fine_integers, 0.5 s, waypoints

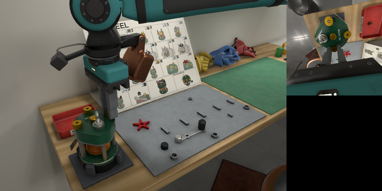R 778 291 136, 0 0 -100, 80 -60 0, 19. Camera 578 667 409, 26 -83 -49, -96 -29 -2
77759,29087,13625,28080,14007,-61,1858

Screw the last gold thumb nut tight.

77641,29162,13668,27320,15476,44,3358
